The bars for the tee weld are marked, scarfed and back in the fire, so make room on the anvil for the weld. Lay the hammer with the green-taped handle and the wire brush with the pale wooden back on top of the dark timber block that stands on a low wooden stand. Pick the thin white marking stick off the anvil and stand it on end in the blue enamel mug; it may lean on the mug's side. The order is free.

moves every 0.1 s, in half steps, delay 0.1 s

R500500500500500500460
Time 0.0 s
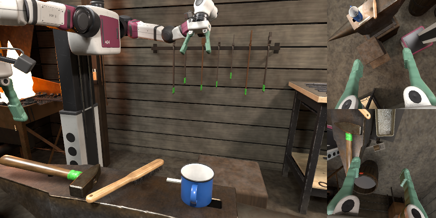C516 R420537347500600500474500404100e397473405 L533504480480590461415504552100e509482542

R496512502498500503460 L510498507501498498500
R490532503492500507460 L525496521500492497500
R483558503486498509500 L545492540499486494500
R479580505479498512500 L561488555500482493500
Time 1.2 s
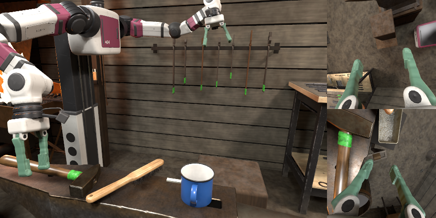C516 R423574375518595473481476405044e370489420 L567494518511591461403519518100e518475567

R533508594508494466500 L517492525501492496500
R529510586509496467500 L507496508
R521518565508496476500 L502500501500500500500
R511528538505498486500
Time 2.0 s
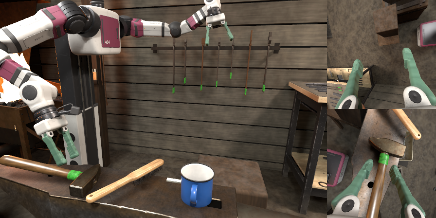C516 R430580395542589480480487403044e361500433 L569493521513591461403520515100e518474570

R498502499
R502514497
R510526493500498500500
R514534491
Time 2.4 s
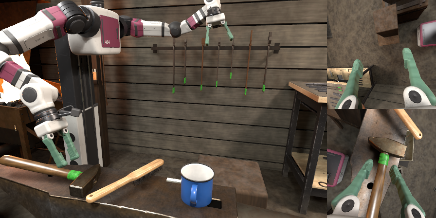C516 R431583395542589480480487403044e362503434 L569493521513591461403521515100e518474570

R517538490
R515534493
R512528494
R512522494
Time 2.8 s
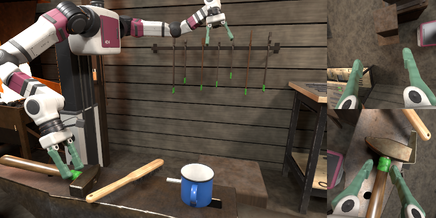C516 R434590393542589480481487403044e367512437 L569493521513591461403521515100e518474570

R512516497
R512508497
R512502497
R508500499
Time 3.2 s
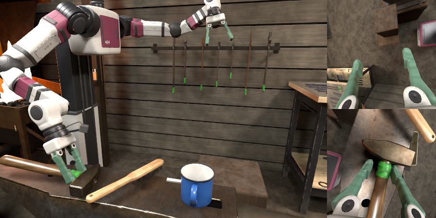C516 R437592392542589480481487403044e370516437 L569493521513591461403521515100e518474570

hold
R503500500500500500460
R503500500500500500460
R503500500500500500460
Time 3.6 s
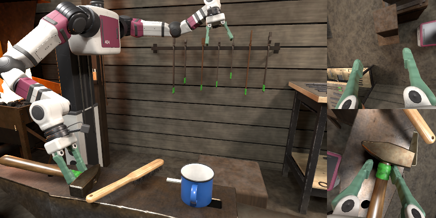C516 R437592392542589480480487403044e371516437 L569493521513591461403521515100e518474569

hold
R502500501500498500460
hold
R499498502500500500500
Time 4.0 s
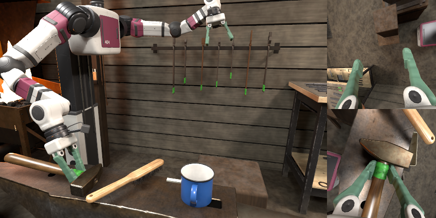C516 R438592392542589480481487403026e371516437 L569493521513591461403521515100e518474569

hold
hold
R500498503
R500494503
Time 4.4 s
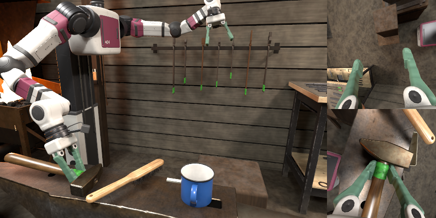C516 R438592392542589480481487403025e371516437 L569493521513591461403521515100e518474570

R500484503
R500472503
R500460503
R496448502
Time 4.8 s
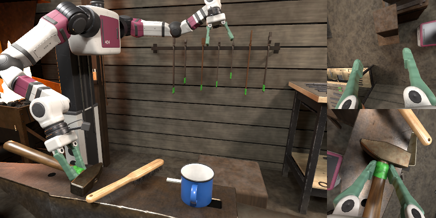C516 R438589392541589480481487403025e369512435 L569493521513591461403520515100e518474569

R499444502
R500450503
R502462504
R501474506
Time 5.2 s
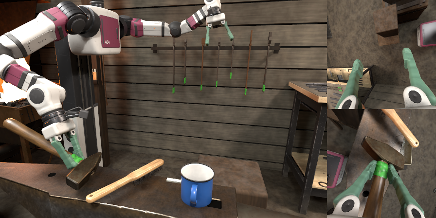C516 R438579392541589481481488403024e366503430 L569493521513591461403520515100e518474569

hold
hold
R499492502498500496500
hold
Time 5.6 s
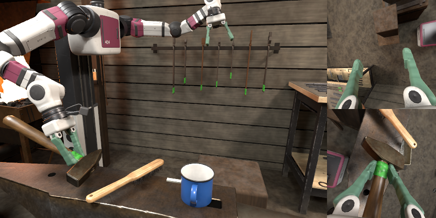C516 R438579392542589481481488403024e366502429 L569493521513591461403520515100e518474569

hold
R512488511497498498500
R527482520497496498500
R547474530498496496500
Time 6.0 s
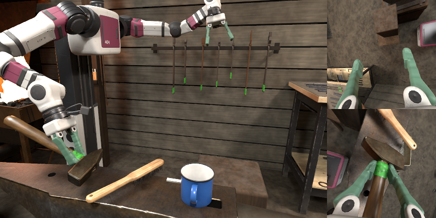C516 R440578393542589481482487402024e367504430 L569493521513591461403520515100e518474569

R560470537499494494500
R576468541498492493500
R587468547498492493500
R593470549499490492500
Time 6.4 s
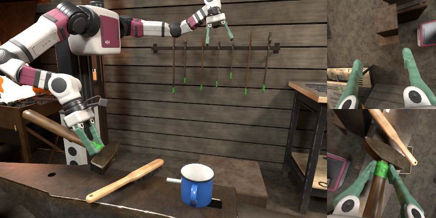C516 R459572403545588483487488402024e374514432 L569493521513591461403520515100e518474570

R594476547499490492500
R593480546499490492500
R593482549499490492500
R594488547499492492500
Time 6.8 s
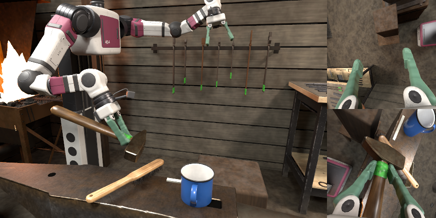C516 R480570412549586487494488401024e393531439 L569493521513591461403520515100e518474570

R596492546499492492500
R595496543499490492500
R596498541499490492500
R598500542499492492500
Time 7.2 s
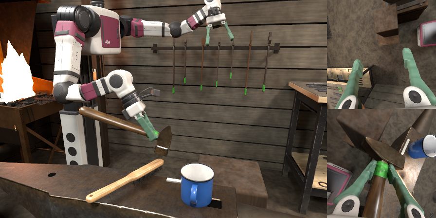C516 R502572421553584490500488401024e416540450 L569493521513591461403520515100e518474569

R596502541499492492500
R594506537499492492500
R591510532499492492500
R590516529498492493500
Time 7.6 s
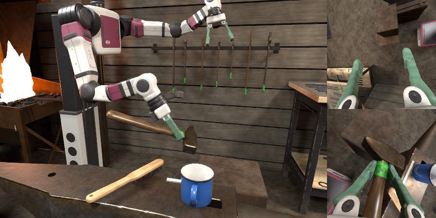C516 R523576428555583493506488401024e435539457 L569493521513591461403520515100e518474569

R589520528498494493500
R577518527500494493500
R562512524500496493500
R544504515498498493500
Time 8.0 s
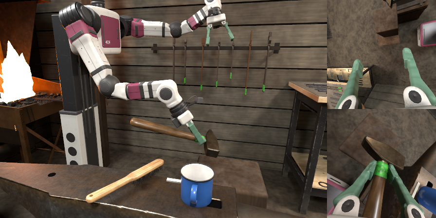C516 R539582433557582496510488401024e451533460 L570493521513591461403520515100e518474570

R527498507499498494500
R510494503
hold
R496490499
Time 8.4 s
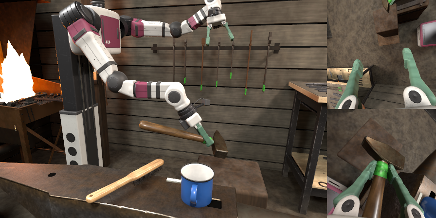C516 R543584434558582497511488401024e455531461 L569493521513591461403520515100e518474570

hold
hold
hold
R496488502
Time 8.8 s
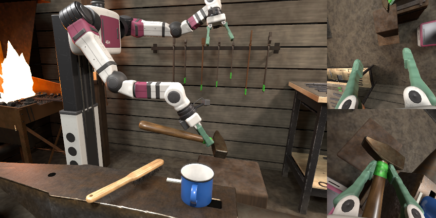C516 R543583434558582497511488401024e455531461 L569493521513591461403520515100e518474569

hold
R496488502
hold
hold
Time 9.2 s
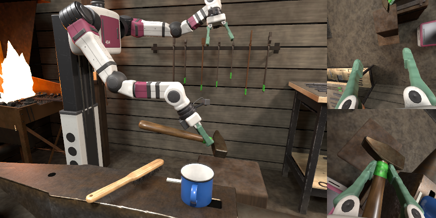C516 R543583434558582497511488401024e455531461 L569493521513591461403520515100e518474569

hold
L495498504
L495500504
Re497510500 L495504504e500506500
Re497516500 L495508504e501512498
Re497520500 L495512504e501514498
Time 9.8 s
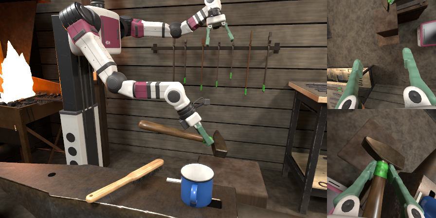C516 R543583434558582497511488401024e455533461 L569495521513591461403520515100e518476570

Re497522500 L496514502e500518500
R496488502e498524499 L496518502e500522500
Re498528499 L495522504e500524500
Re498532496 L495526504e500528500
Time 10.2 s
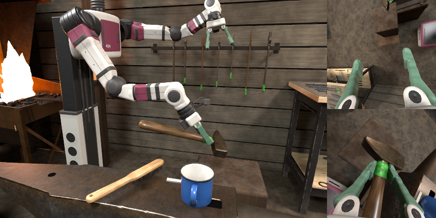C516 R543583434558582497511488401024e454537460 L569499521513591461403520515100e518480570

Re502532497 L495528504e500532500
R499490502e501522498 L495530504e500530500
Re502532497 L495532504e500534500
Re501540496 L495536504e501538498
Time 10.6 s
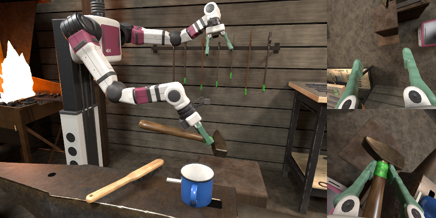C516 R543583434557582497511488401024e454543460 L569507521513591461403520515100e518488570

Re502538494 L496534502e501536498
Re504536495 L496534502e501538498
Re505536494 L496534502e500538500
Re506534495 L495536504e500538500
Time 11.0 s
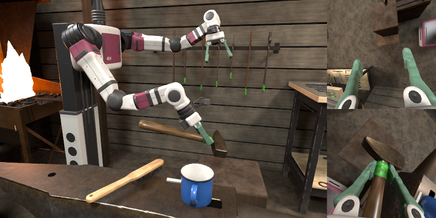C516 R543583434558582497511488401024e455551458 L569515521513591461403520515100e518496570

Re506532495 L495536504e500538500
Re508530493 L495534504e500536500
Re508530493 L496532502e500536500
Re508530493 L496532502e500536500
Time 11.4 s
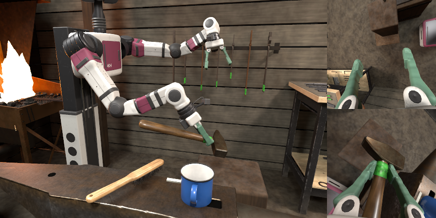C516 R543583434558582497511488401024e457558457 L569525521513591461403520515100e518505570

Re509530492 L495532504e500536500
Re510530493 L495534504e500538500
Re512530491 L498536503e500538500
Re512528491 L498538503e500538500
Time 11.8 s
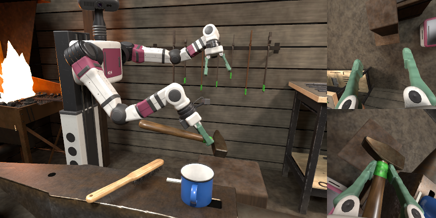C516 R543583434558582497511488401024e459564455 L569532521513591461403520515100e518513570

Re512526491 L496534502e500538500
Re512526491 L495534504e500538500
Re513526490 L495534504e500538500
Re514526491 L495534504e500536500
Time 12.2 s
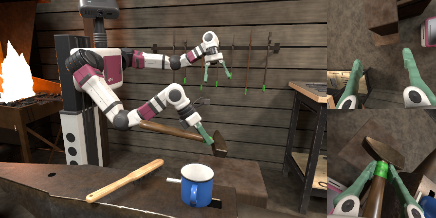C516 R543583434558582497511488401024e461570453 L569541521513591461403520515100e518521570

Re514524491 L496530502e498534499
Re514522488 L498528503e501530498
Re513520490 L498524503e501528498
R496492502e510516493 L496522502e500526500
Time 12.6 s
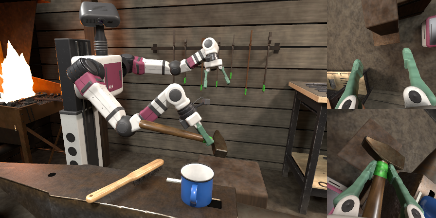C516 R543583434558582497511488401024e464575451 L569548521513591461403520515100e518528570

Re508512493 L495518504e500522500
Re506510495 L495516504e500518500
L496512502
Re504506498 L496508502e500510500
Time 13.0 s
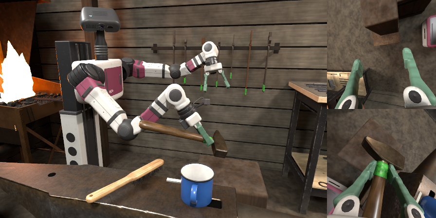C516 R543583434558582497511488401024e466577450 L569551521513591461403520515100e518532570

L496504502
hold
L496498502
hold
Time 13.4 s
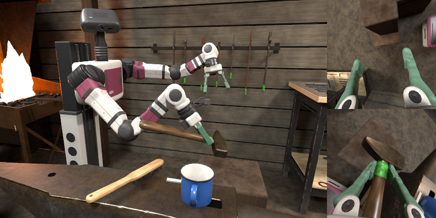C516 R543583434558581497511488401024e466577450 L569552521513591461403520515100e518533570

hold
R511498506
R527504510498498496500
R545512516498496496500
R559518518499496494500
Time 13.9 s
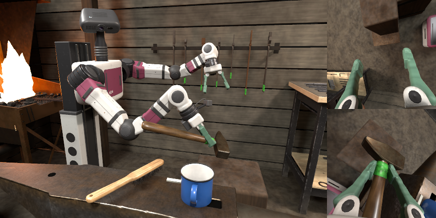C516 R548585435558581497512488401024e469576453 L569552521513591461403520515100e518533569

R573526522499494494500
R581532522498494493500
R569538521498494493500
R551542518498496493500
